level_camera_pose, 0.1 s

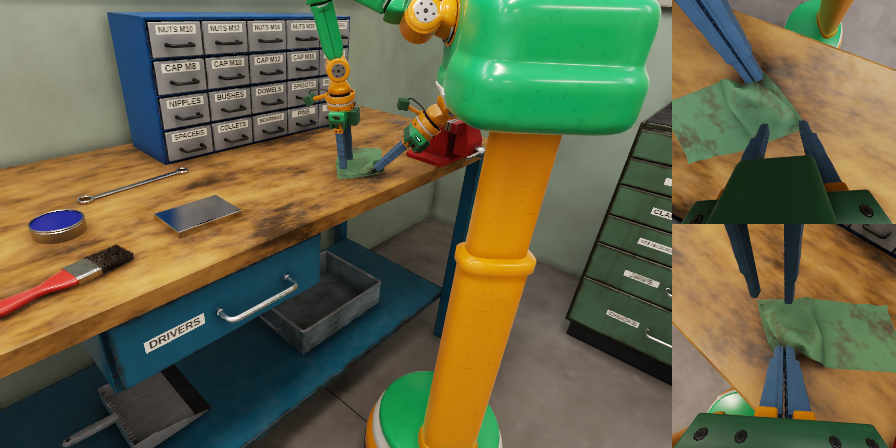R 129 386 1036, -66 74 13, 13 -6 99, 2. L 41 368 1021, 14 98 12, -31 16 -94, 40. Camera 1293, 2 48 88, 100 -4 0
R532597509434574513513494599002 L510592505514598512469516406040

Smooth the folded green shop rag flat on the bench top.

R532597509434574513512494599000 L510592505512599509456513411040
